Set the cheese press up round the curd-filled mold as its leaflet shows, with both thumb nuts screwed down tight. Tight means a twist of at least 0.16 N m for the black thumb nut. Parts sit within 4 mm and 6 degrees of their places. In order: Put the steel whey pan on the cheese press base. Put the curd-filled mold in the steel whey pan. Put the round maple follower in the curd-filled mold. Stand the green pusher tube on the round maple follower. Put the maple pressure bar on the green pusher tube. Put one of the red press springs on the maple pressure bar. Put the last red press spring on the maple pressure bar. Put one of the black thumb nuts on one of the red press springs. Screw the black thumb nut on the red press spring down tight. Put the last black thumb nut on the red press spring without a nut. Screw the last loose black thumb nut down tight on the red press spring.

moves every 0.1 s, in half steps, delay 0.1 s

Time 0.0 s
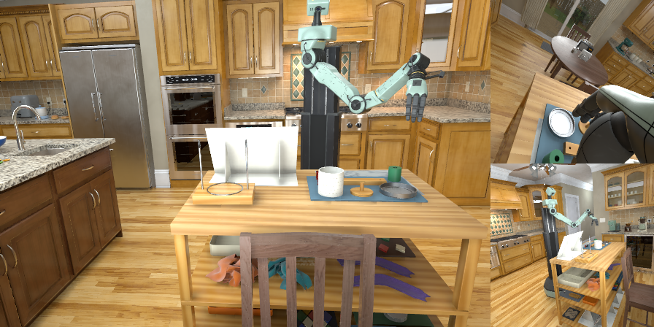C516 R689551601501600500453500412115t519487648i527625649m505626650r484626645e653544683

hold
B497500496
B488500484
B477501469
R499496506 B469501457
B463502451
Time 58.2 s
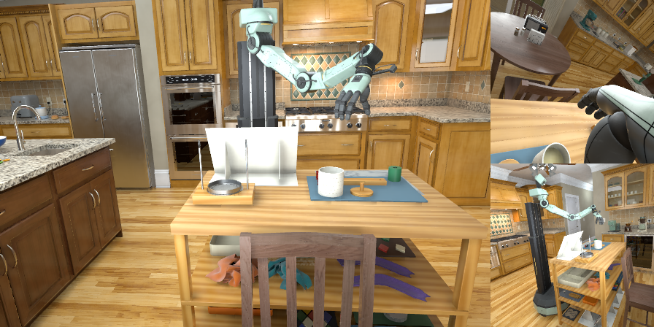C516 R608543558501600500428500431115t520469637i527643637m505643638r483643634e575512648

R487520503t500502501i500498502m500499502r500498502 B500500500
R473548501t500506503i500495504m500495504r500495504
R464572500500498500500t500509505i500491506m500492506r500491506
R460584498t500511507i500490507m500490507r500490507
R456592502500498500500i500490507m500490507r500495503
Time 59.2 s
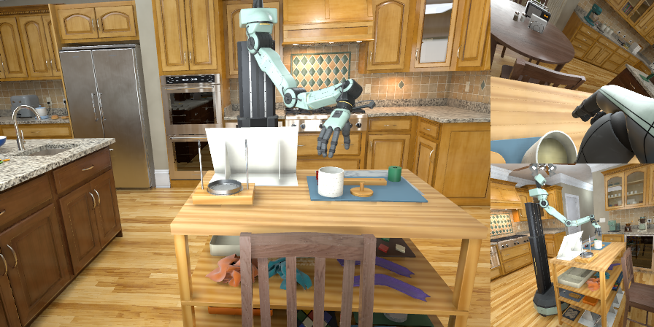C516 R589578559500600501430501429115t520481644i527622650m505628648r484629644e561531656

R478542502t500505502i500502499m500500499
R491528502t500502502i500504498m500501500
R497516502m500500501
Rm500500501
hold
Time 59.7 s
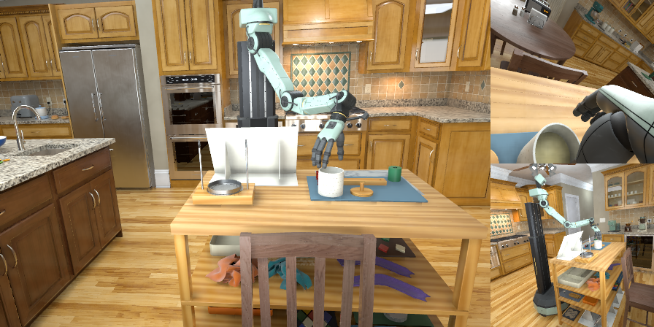C516 R585587559500600500430500429115t520484646i527627648m505629649r484629645e557535658

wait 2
Rt500501500i501500500r500498500
Ri502499501m501499500r500476501
Rt500502501i503498502m502498501r501438485
Ri503498501m503498501r502426449
Rm502498501r502451439
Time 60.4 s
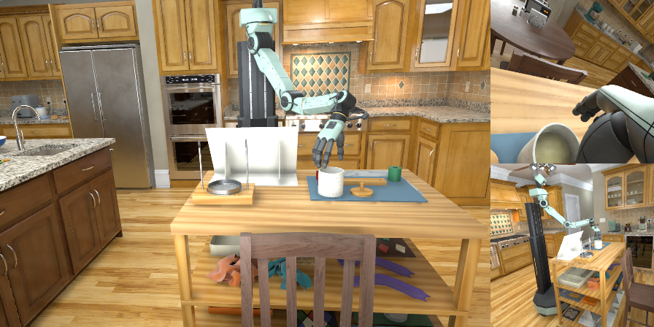C516 R585587559500600500430500429115t520485647i529627648m506628649r484598644e557535658

Rr502484454
Rr501501485
Rr501500495
R500502500
R500512500
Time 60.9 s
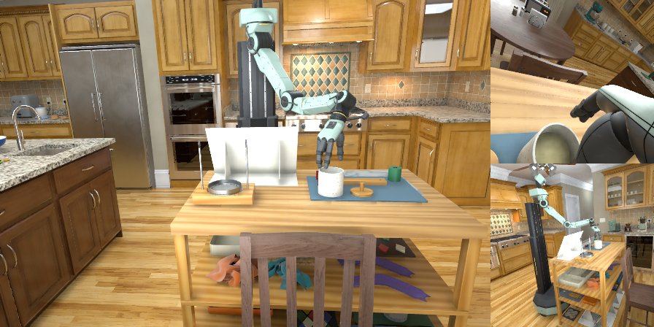C516 R585587559500600500430500429115t520486647i531621650m508626650r487549582e557535658

R499526498
R500540500r500500499
R500546500t500507502i500501500m500498500
R500540500t500510502i500497500m500495500
R500526500t500512501i500493500m500492500
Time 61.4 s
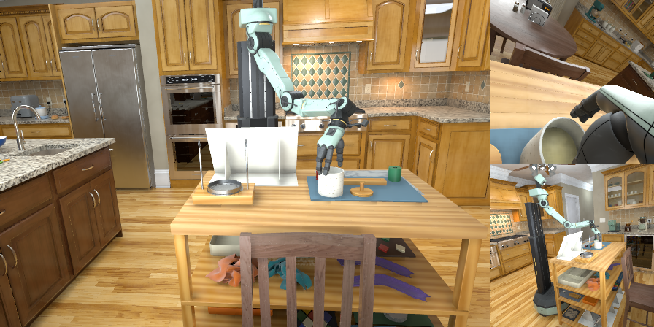C516 R585595559500600500430500429115t520488648i531621650m508625650r487549580e557534658

R498514501t500511500i500491499m500490500
R500506500t499508499i500491499m500489500
Rt499502500i500505500m500495500
R500500500t500506501i500496501
Rt501522501i499488501m500491500r500500497
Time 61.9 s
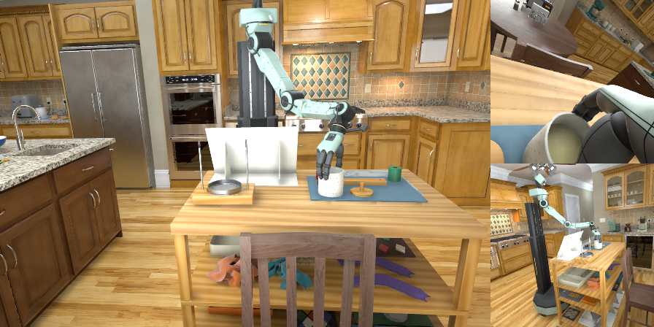C516 R585599559500600500430500429095t519500648i531615650m508614650r487549580e557534658

Rt502537498i499479500m500484499r500500496
R497498500t502542496i499479500m500481498
R491486502500498500500r500500497
R482472504m500481499r500500497
R462462513497496500500t502540496r500500497
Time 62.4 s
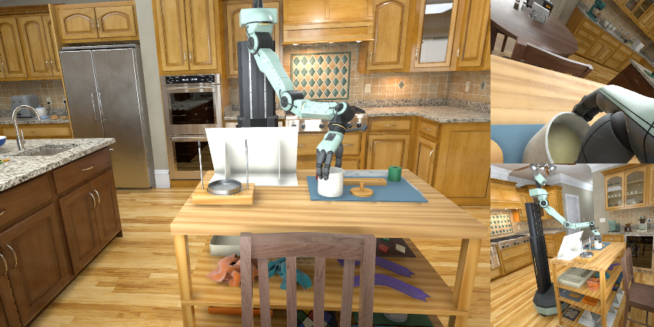C516 R584599559500600501430501428091t520503649i531613650m508613650r487549575e557535658

R438458521497494500500t502539497m500482499r500500497
R418462529500494500500t502538497i498480501r500501497
R411460530500492500500
R406464533501492502500r500501497
R406466539501492502500
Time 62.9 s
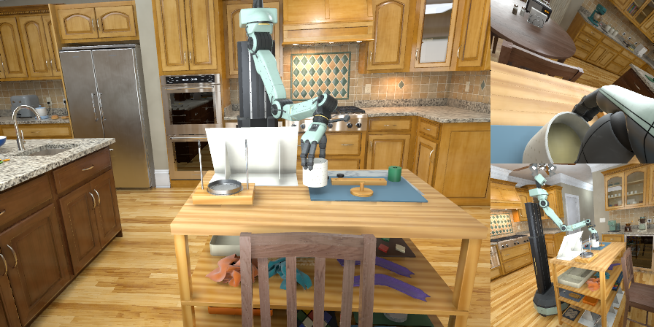C516 R567589565501600499435500424091t520503649i531613650m508613650r487549571e545546668

R404466540501492502500
R402466537500492500500r499502499
R402464534500490500500
R404466533501490502500
R404468530501490502500
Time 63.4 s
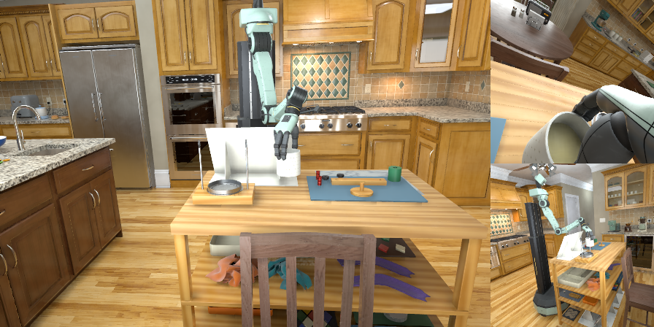C516 R541580575501600500442500419091t520503649i531613650m508613650r486551568e531555680

R404468527501490502500
R405468522501490502500
R402474514500488500500
R396484504500484500500
R393490491498482501500
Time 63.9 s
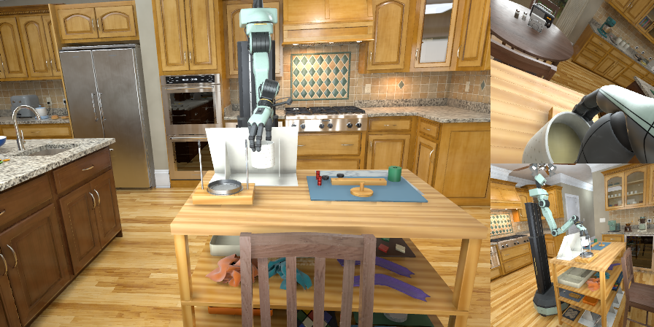C516 R514572581501600500451501413091t520503649i531613650m508613650r486552568e521557686

R398500471498480501500
R407516454501478502500
R417528441500480503500
R429538436498480501500
R442540439497480500500
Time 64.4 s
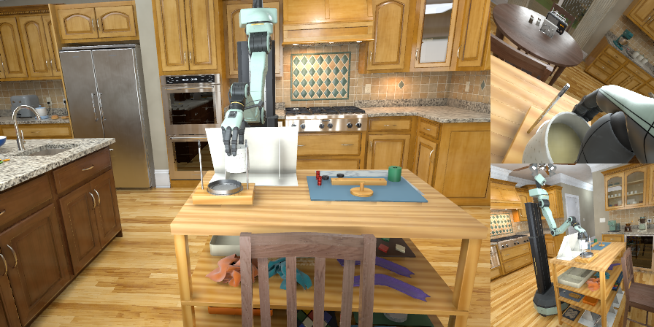C516 R487576572501600501469501405091t520503649i531613650m508613650r486552568e510554678

R451534445497484500500
R466524461497490502500
R484516480497494502500
R498512491
R503510498
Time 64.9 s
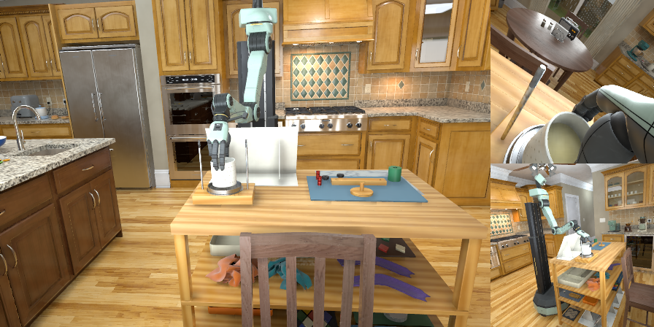C516 R475585559501600501482501402091t520503649i531613650m508613650r486552568e503548669

R506506501
Rt503538496i498479500
hold
R500496500
Rt503537497i498480501
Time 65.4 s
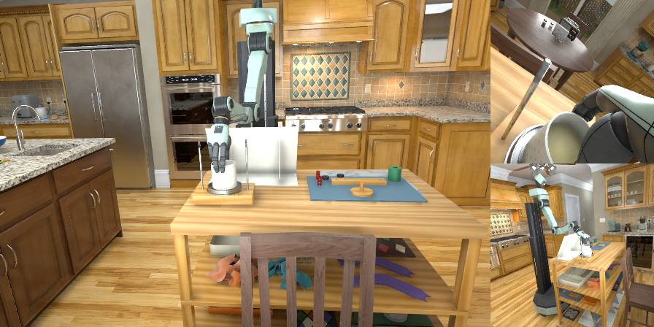C516 R476587559500600500482500402091t520503649i531613650m508613650r486552568e503548669

R500498503t502535497m500483498
R499500506t502533498i498481501m500484499
R499502506t501532498i499482501m500485499
R500502503501500502500t501531498i499483501m500486499
R500504503t501530498
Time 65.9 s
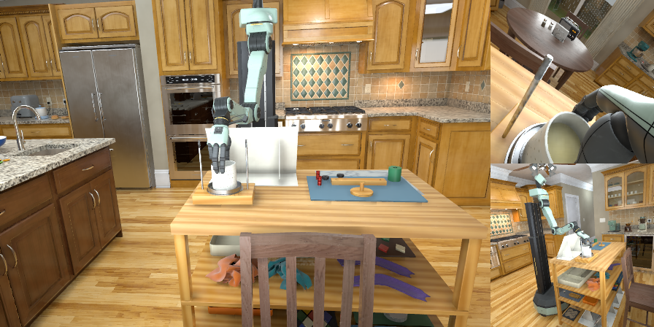C516 R475588560500600500482500402091t521503649i531613650m508613650r486552568e503549670

R501504502t501528499i498484501m500487499
R500506503t500514501i499492501m500494500
R500504503t500501500i501500500m501500500
Rt500500501i500501500m500501500
Rt501500500i500501500m500501500
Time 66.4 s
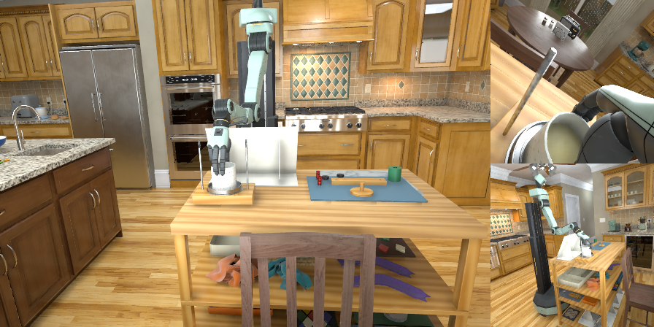C516 R475590560500600501482501402094t521501649i531614650m508614650r486552568e504549670

Rt499500500i500501500m500501500
Rt500499500i500501500m500501500
Rt500495500i500505500m500505500r500499501
Rt499490499i499504501m500508500r500498505
Rt499490499i499503501m500509500r500499506
Ri500502500m500505500r500499507
Ri500503500m500501500r501499506
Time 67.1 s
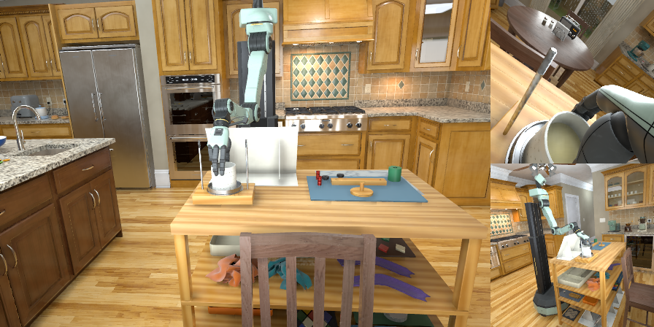C516 R475590560500600501482501402112t520491648i530621650m508623650r486550572e504549670

R501488502r501498505
R500462503
R507444499t500506501i500495500m500497500r500500502
R519438495t500509501i500492501m500494500
R534432491502498499500t500511500i500490500m500491500
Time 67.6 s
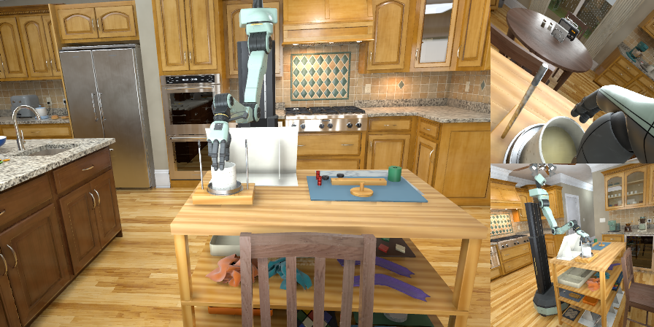C516 R476583560499600501482500402114t520490648i530622650m508623650r487548579e503549669

R545420490502496499500t500511500i500490500m500490500
R561418490500494500500t500510500i500490500m501489500
R574422490500494500500t499510500i500490500m501489500
R587434490502494499500t500510500i500489500m500489500
R599450490502492499500t500510500i500489500m500489500
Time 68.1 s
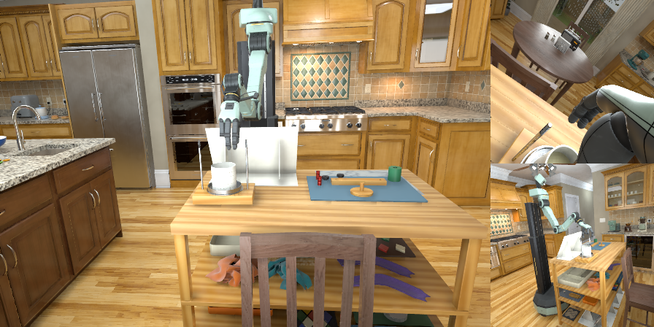C516 R490562558500600500486500401080t520507649i530605650m508607650r487549580e507545663

R607472494502492499500t500509500i500490500m500489500
R608494498500492500500t500509500i500490500m500489500
R605510501500492500500t500509500i500489500m500490500
R604524499502492499500t500509500i500494500m500490500
R601534499500492497500t500508500i500495500m500495500
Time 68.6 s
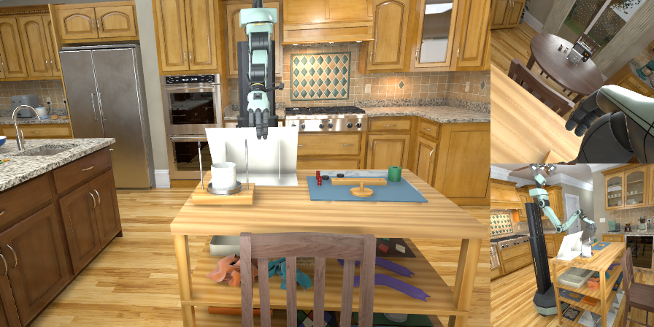C516 R519556557499600501493501400048t520522649i530588650m508590650r487549580e518545661

R598542499499492498500t500503500i500497500m500495500
R598548499500492500500i500498500m500499500
R601552499500494500500t500505499i500496499m500496499r500500499
R603548498499494498500t500502500i500499500m500499500r500499500
R606542498499494498500t500501500
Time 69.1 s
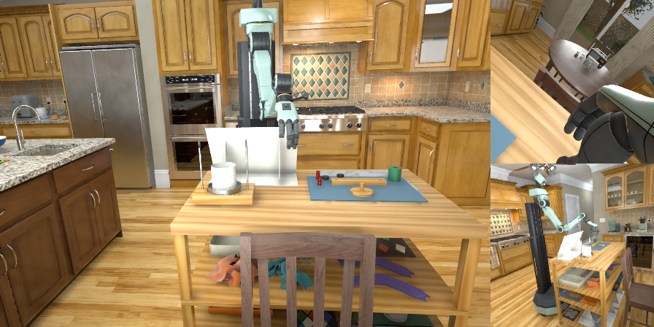C516 R547568557499600501500501400035t520529649i530582650m508583650r487549580e529547664

R604538496499494498500
R603540498499494498500
R602542496499494498500
R600542494499494498500r500501500
R601542492499494498500
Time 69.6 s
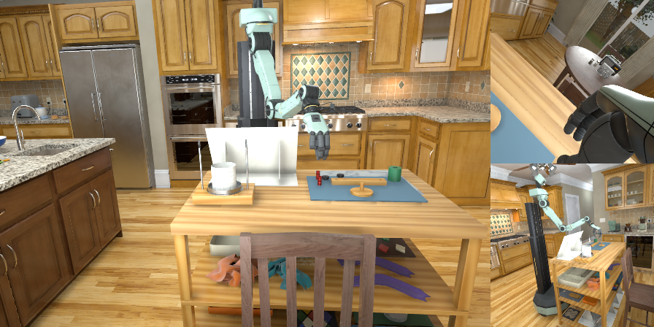C516 R575580557500600501505501400033t519530649i530582650m508582650r487548580e540545664

R600546494499494498500
R600546497499494498500
R600544497499494498500
R593540495497494500500
R582540497
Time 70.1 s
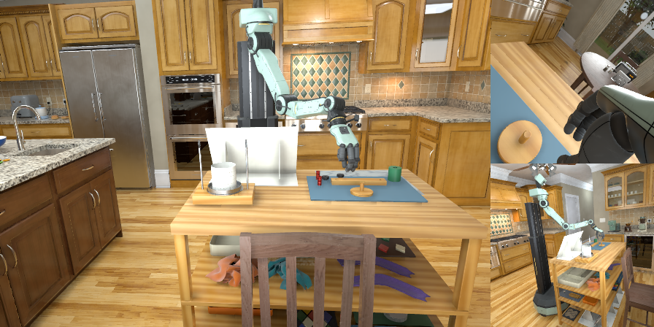C516 R603593556500600502511502401033t519530649i530582650m508582650r487549580e552538660

R558536500498498497500
R528528500
R507518499
R500506500
R500500500
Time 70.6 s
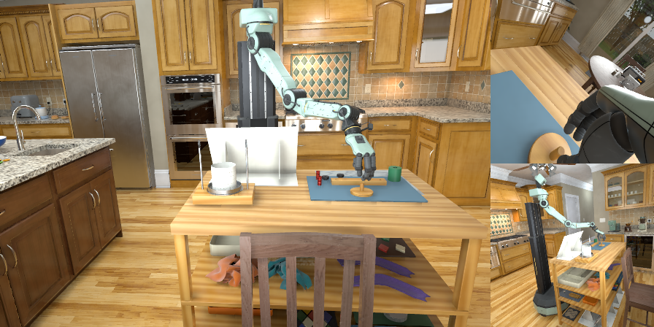C516 R617602556500600501513501401033t519530649i530582650m508582650r487549580e560532657

hold
hold
R497520500
R496540498t500502500i500497500m500498500
R497540500t500505500i500494500m500495500
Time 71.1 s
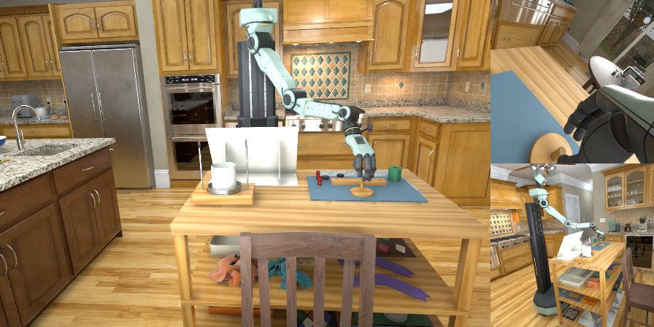C516 R617603556501600500513500401033t519530649i530582650m508582650r487549580e560532656

R500528500500498500500t500506500i500494500m500495500
R500516500t500505500i500494500m500495500
R498506501t500505500i500494500m500495500
R498502501t500505500i500494500m500495500
R498504501t500505500i500494500m500494500
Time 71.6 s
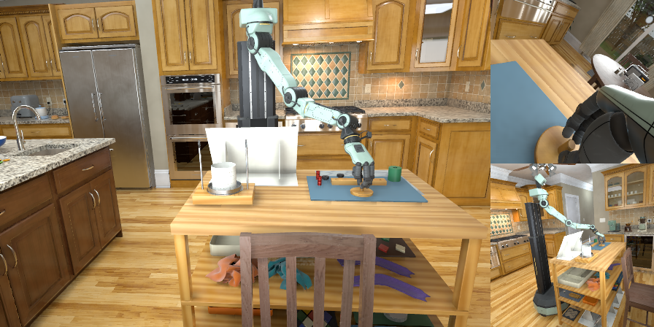C516 R617610556501600501514501401018t520537649i530573650m508575650r487549580e561530655

Rt500505500m500494500
Rt500505500
Rt501509497i499495498m500497498r500500498
Rt501516494i499491496m499494496r500500496
R497498500t501512495i499493497m499496497
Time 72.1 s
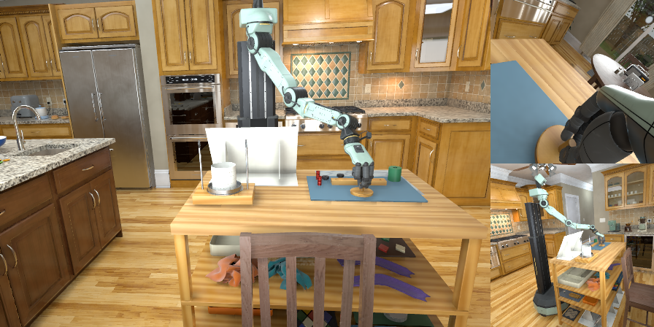C516 R616611556501600501514500401008t520542649i531568651m508569650r487549579e561530655

R493486498t501511497i499492498m500495498r500500496
R483472498t502512497i498492498m500494498r500500497
R454462493500502500500t502514496i498491497m500493497r500500497
R422458488r500500497
R403458487500502500500i498492497r500501497
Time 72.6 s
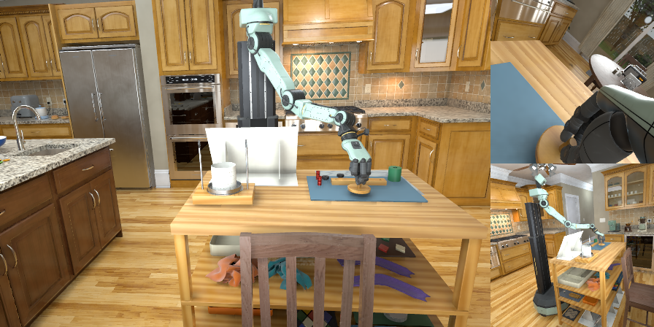C516 R611606555500600500513500401005t520544648i531566650m508569649r487549573e557534657

R396462485r500501497
R394464482t502512496i498493498m500494498r500501497
R394464482500502500500i498494498
R395468486t501511497m500495498r499501498
R396470488501502502500t501509497m500496498r499502499
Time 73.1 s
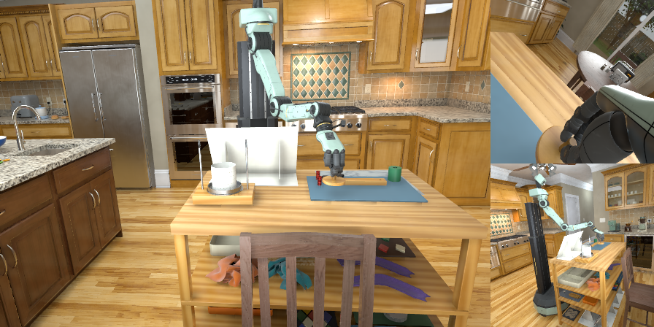C516 R584595551501600500512500401005t520544648i531566650m508569650r487550569e542542661

R396468488
R396464485501502502500t501508498i499495498
R395464484
R395460481t501509497
R400460477
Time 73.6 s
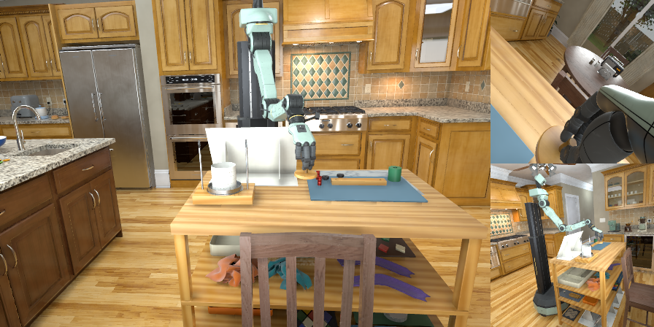C516 R555586547501600500510500401005t519543649i531566650m508568650r486552568e530544660

R406462472
R408466471t502509497i498494498
R404466472t502511497m500495498
R399468478500502500500t502512497i498493498
R398470487i498492497
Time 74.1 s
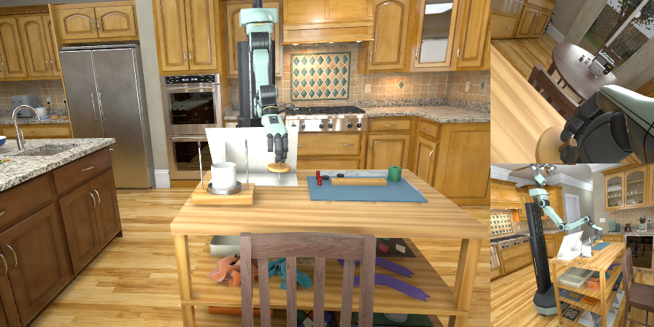C516 R528576539500600501511501401005t520543648i531566650m508569650r486552568e519539652

R395472499
R393474511500502500500t502510497i498493497
R397482528500504500500t501509497i499494498m500496498
R404488543498504501500t501507498i499495498m500497499
R413500561501506502500
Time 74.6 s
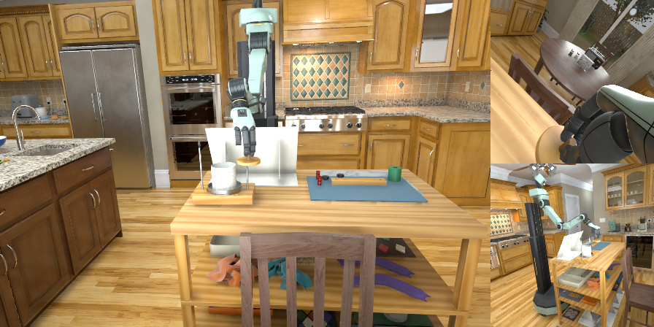C516 R499569540501600500508500400005t520543649i531566650m508569650r486552568e507536651

R425508570501506502500t501508498m500496499
R435514569500504500500
R447518562500504500500
R465518543m500497498
R482518522503502500500t501507497
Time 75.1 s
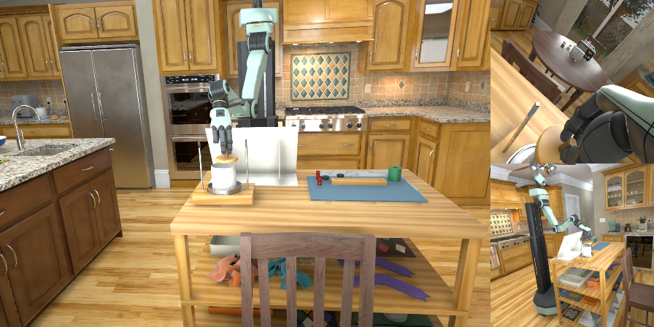C516 R479571557501600499504499400005t520543649i531566650m508569650r486552568e500544663

R493516508t501507498
R500514500
Rt502511497i498493498m499495498
R500502500t502513496m499494498
hold
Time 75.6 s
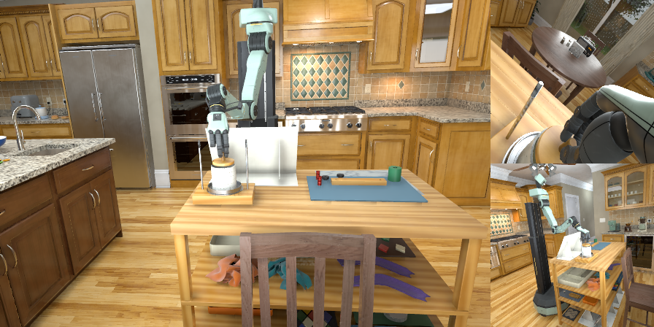C516 R476575560500600500503500400005t520543648i531566650m508569650r486552568e499546666

Rt502512496
Rt502510497m500495498
R500500500496500498500t502509497m500496498
R498502501495500497500
R497506502t501507498i498494498m501497499
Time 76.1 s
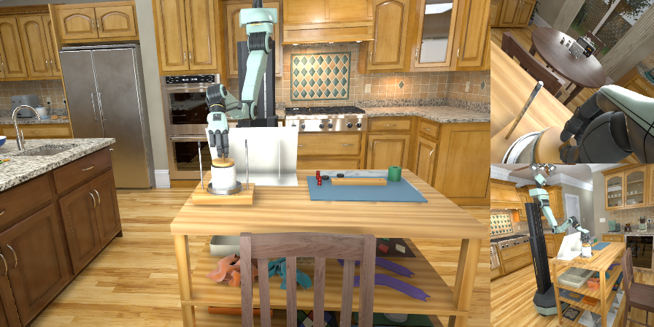C516 R476575560501600499503499400005t520543648i531566650m507568650r486552568e499546666

R497506502499500498500t501506498i499495498m501498499
R498506501r500499500
R500508500r500499501
R502508499t501508498
R502506499t501509498i498495498m500497499
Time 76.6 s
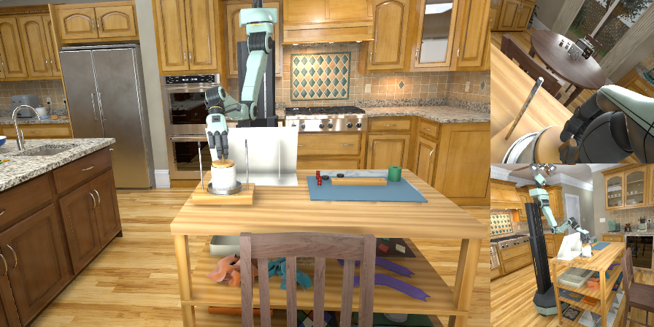C516 R476577560502600498503498400006t520543648i531566650m508568650r486551568e499546667

R500504500m500496499r500501499
Ri498494498
hold
Rt501507498i498495498m500497498
R500500500t501506498
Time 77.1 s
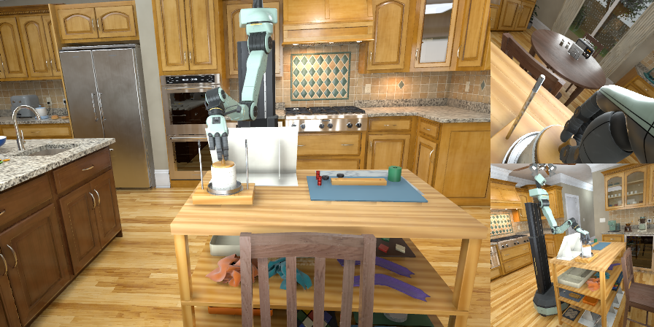C516 R476578560502600498503498400005t520543649i531566650m508568650r486552568e499547667

R500514500i499496499m500498499r500499501
R500526500
R500530500t501508498i499495498m500497499
R497528500
R497522500t501507498
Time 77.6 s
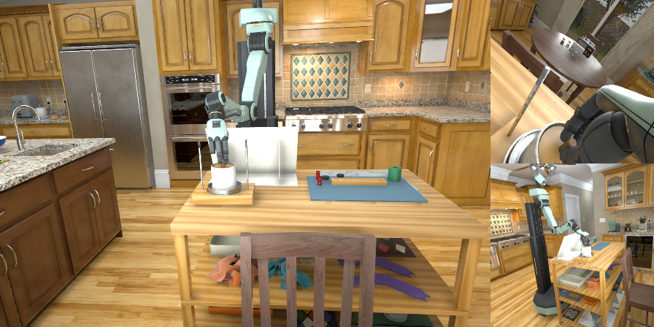C516 R476583560503600498503498400006t520543648i531566650m508569650r486551568e500547668

R500518500t501505499i499496499m500498499
R501512502t500502500i500499500m500499500
Rt500499500i500501500m500501500
R501502502
Rt500499500m500501500
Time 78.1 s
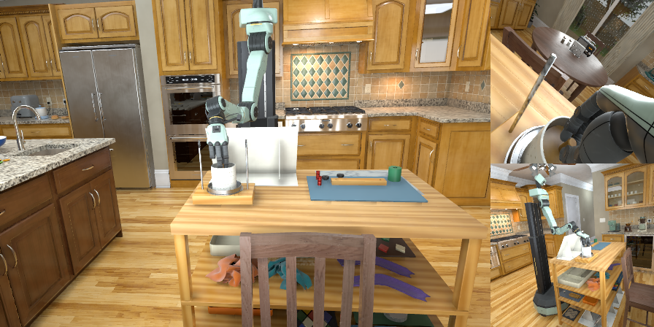C516 R475587560502600498503498400007t520542649i532567650m508569650r486551568e500548669

Rt500499500i500501500m500501500
Rt500497500i500503500m500503500
R500500500t500493500i500509500m500507500r500499503
Ri499510500m500508500r500499506
Rt500497500i499506500m500504500r501498508
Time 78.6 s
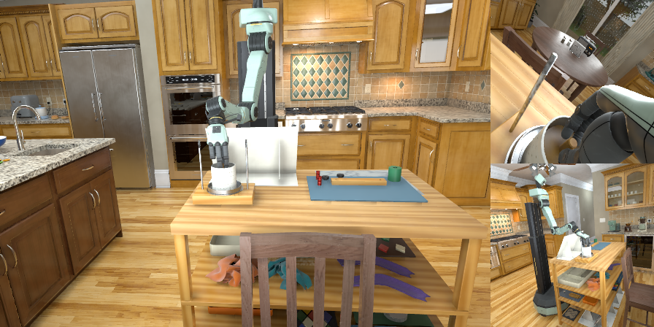C516 R475587560502600498503498400019t520537649i531574650m508575650r486550570e500548669

Rr501499506
R500496500t499500500r500499505
R502478499t500496500i500504500m500504500
R504456499t500492500i500507500m500507500
R517434492500498500500t500490500i500510500m500510500r500500501
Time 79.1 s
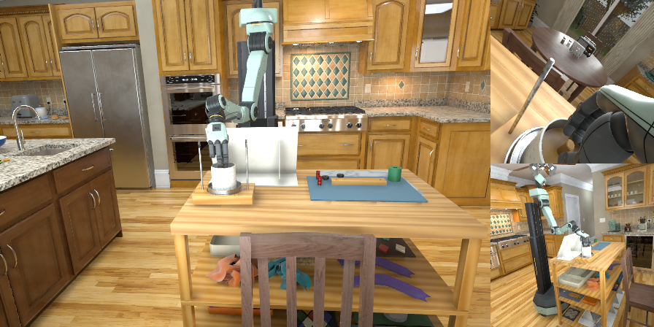C516 R476584560502600498503498400028t520533649i530580650m508580650r486549579e500548669

R532420485500496500500t500489500i500510500m500511500
R548410483500494500500t500489500i500511500m500511500
R561410487502494499500t500489500i500511500m500511500
R575416489503492500500t500490500i500509500m500509500
R587432494501490502500t500494500
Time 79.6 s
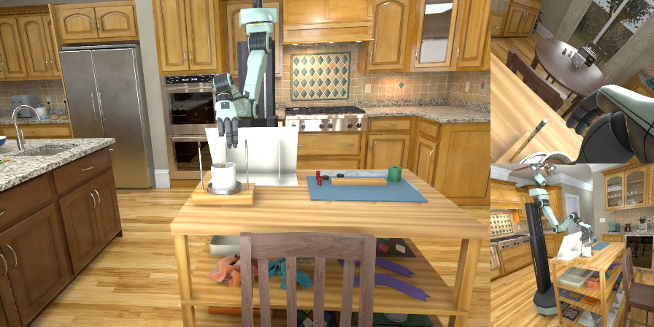C516 R488561557502600498507497400062t519516649i530597650m508597650r486549580e501544662

R598456501500488500500
R604482509502488499500
R606504518502488499500
R604516525502488499500
R604526528502488499500
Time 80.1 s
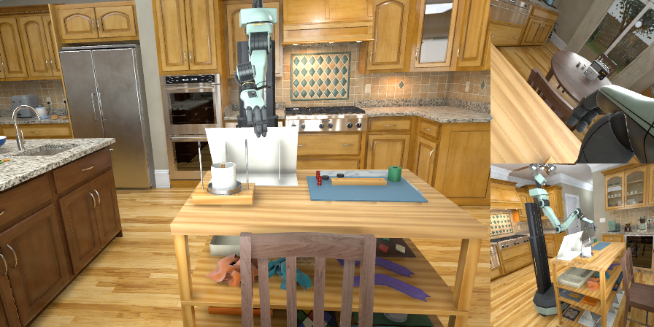C516 R515554559502600498518498402069t519512649i530600650m508601650r486549580e511544660

R604530528500488500500
R606530528500488500500
R606530528502488499500
R604528528502490499500
R600528526500490500500
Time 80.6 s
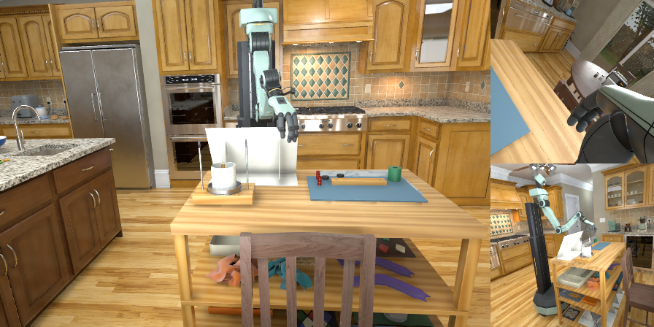C516 R544562568502600499529499404069t519512649i530600650m508601650r486549580e523550669

R600528523500490500500
R601530522502490499500
R602526519502492499500
R603524520500492500500
R601526522499490498500
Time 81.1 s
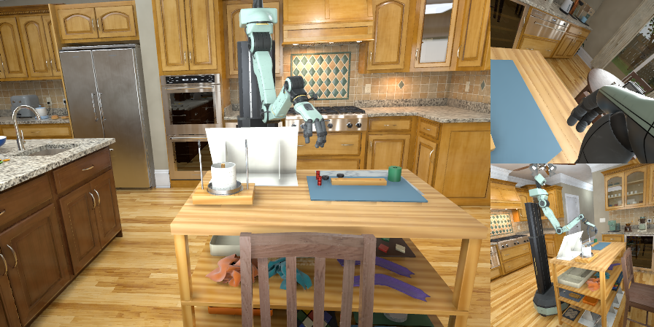C516 R572570574501600500537500407070t519512649i530600650m508601650r486549580e532552674

R601528524499490498500
R603528523500492500500
R604526522500492500500
R606524521500492500500
R605524519500492500500
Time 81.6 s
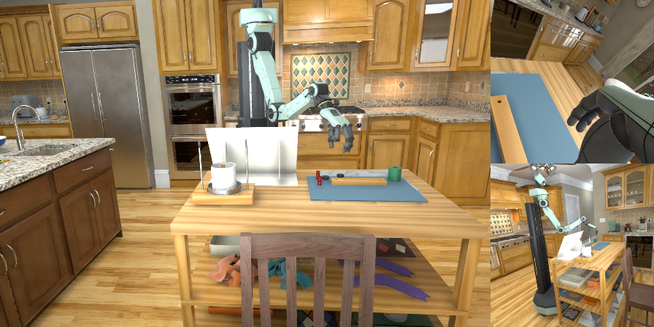C516 R601578581500600500544500410070t519512649i530600650m508601650r486549580e542551676

R602524516500492497500
R599524516500492497500
R602526519499492498500
R606526521499492498500
R607528522499494498500
